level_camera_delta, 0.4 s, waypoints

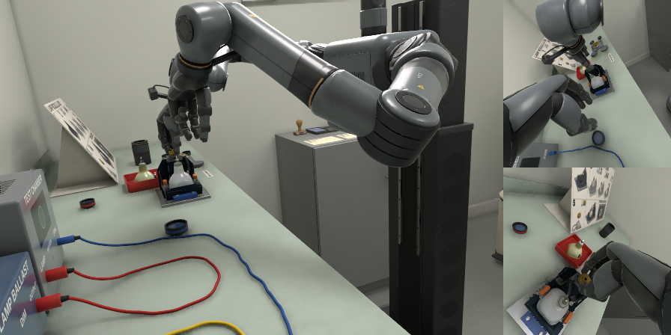R -232 200 1005, 0 100 -2, -59 1 81, 17, tips 16 30 123, 25 64 125, 6 62 123, -13 42 57. L -123 128 775, 0 100 0, 57 0 -82, 31, tips 16 -23 124, 26 -70 125, 6 -71 125, -13 -41 66. Base. Camera 322, -3 26 96, 99 10 0

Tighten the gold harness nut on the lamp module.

R499499501501503499505t500497500i500503500m500503500r500500500 L500500501500500500500t500500500i500500500m500500500r500500500 B500500500
